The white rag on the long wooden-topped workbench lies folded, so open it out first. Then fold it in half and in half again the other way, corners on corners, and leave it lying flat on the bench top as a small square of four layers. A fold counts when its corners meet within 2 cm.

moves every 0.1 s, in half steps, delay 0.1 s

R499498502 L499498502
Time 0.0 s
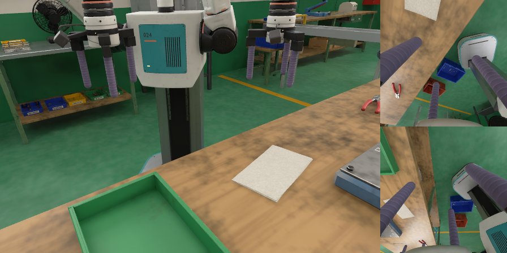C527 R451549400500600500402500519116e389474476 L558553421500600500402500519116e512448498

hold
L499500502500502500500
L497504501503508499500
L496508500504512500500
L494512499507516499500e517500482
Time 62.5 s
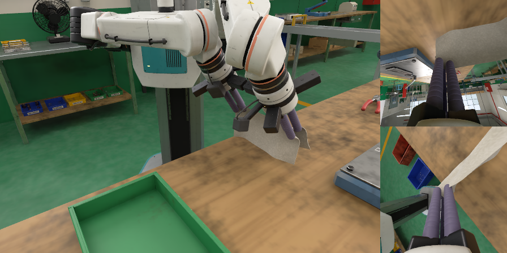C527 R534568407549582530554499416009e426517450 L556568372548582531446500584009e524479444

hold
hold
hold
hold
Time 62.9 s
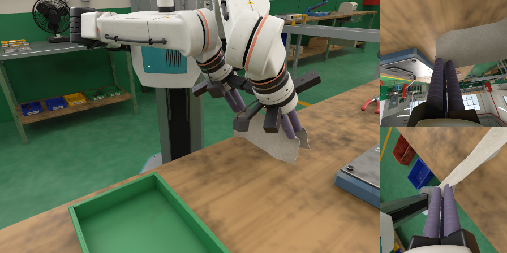C527 R534568407549582530554499416009e426517450 L556568372548582531446500584009e524479444

hold
hold
hold
hold
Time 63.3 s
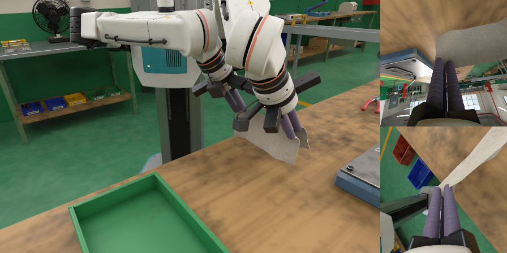C527 R534568407549582530554499416009e426517450 L556568372548582531446500584010e524479444

R492512502503500499500 L494512499501500498500
R484524496504500497500 L487522495502500497500
R469526485 L472524484
R459520479 L461520476
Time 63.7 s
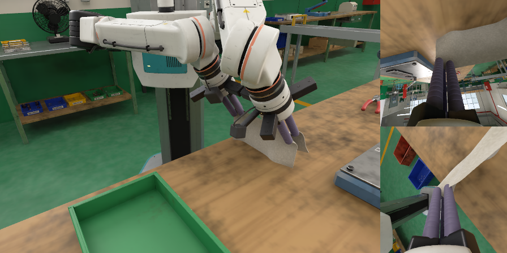C527 R532572405550581532554500416009e425519449 L554571371549581532446500584010e523481443

R454518479 L455518475
R453520478 L455518475
R454522477 L456520476
R459524479 L462524479
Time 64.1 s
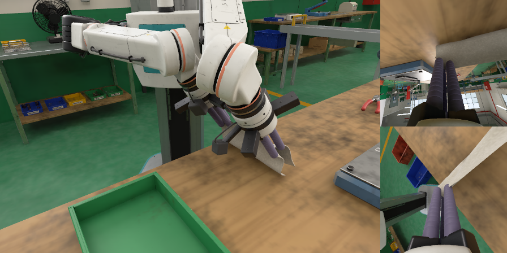C527 R522576400550581531554500416009e420522448 L544576365549581532446500584010e519489438

R475514488 L477516487
R491504500
hold
hold
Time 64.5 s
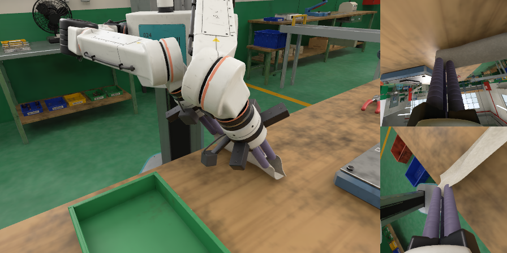C527 R518579397550581532554500416009e418524448 L540579362549581532446500584010e517495435

hold
hold
R482512495 L484512491
R467528486 L469528483
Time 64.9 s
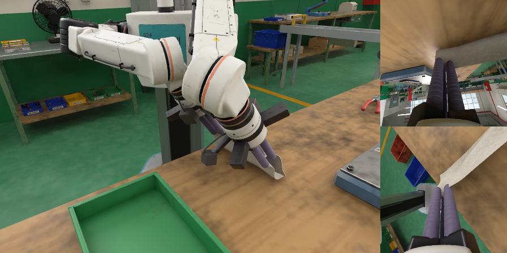C527 R518580397549581531554500416009e418524448 L540579362549581532446500584010e517495435

R461536480 L463536480
R462538481 L465536481
R470530488 L473528487
R479520493 L482520492
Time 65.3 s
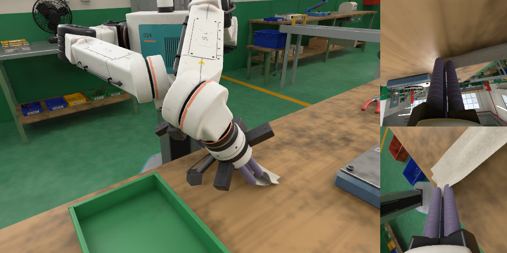C527 R510588392550581532554500416009e416528447 L532587357549581532446499584010e514506431

R488510498 L490508497
hold
hold
hold
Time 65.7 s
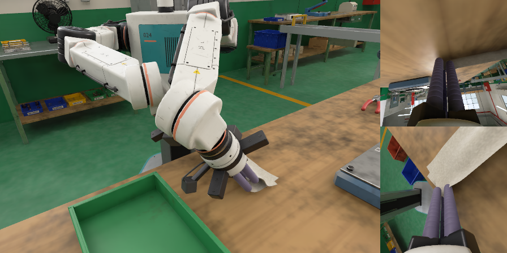C527 R509590391550581532554500416009e415529447 L530589356549581532446500584010e513511430

R494500506499500502511 L500498500499502502510
R492500507497500505521 L502498497497502505521
R491498509493500512500e509476500 L502496497491500511500
R492496507487500520512 L499496497487500520528
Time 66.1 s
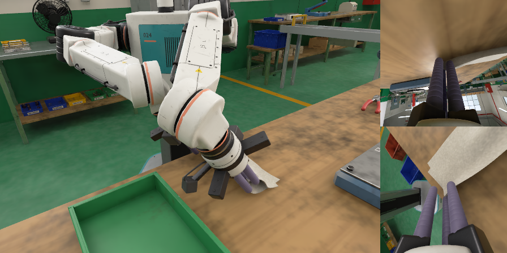C527 R508590391547583530554500416031e414529447 L531590355547583531446499584017e514510430

R493494505482500524500 L498494499484500525500
R493496505484500525500 L498494499485500524500
R494498503491500516500 L498496499490500515500
R497498501497500505500
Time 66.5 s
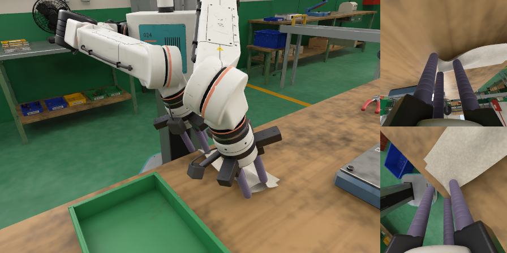C527 R507589392532592520554500416038e416519449 L531589354533592521446500584038e519498433

hold
L496498503
R498498503
hold
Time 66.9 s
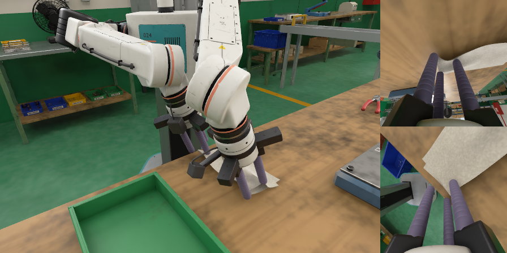C527 R506590391531593520554500416038e417518449 L530589353532593520446500584038e520497434

R500498504 L502496505
R500498504 L502498505
R500498504
hold
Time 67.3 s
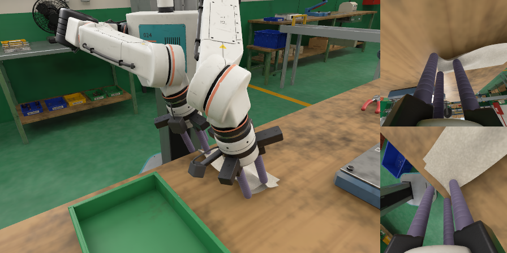C527 R507590392531593520554500416038e417518449 L531589354532593520446500584038e520497434

hold
hold
R496498503498500503500 L496492503
R493500501496500507497 L496486503
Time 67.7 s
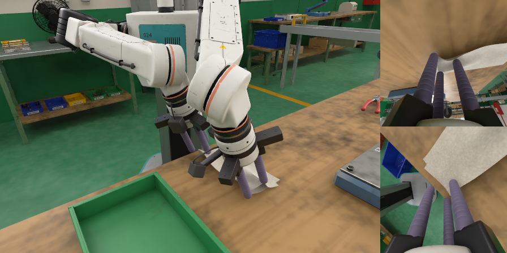C527 R507590392531593520554500416038e417518449 L531589354532593520446500584038e520497434

R494502499493500508497 L501486507
R492502498491500511500 L508492511
R489502496491500516500 L516498513
R483504493489500519500 L521502516
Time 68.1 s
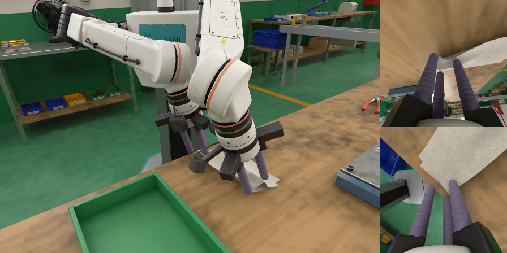C527 R505591391524596515554500416035e419516449 L532588355532593520446500584038e520495435

R481504489487500520500 L521504516
R476502489486500522500 L520504518
R473502487485500524500 L522504519
R469502485486500522500 L523502520
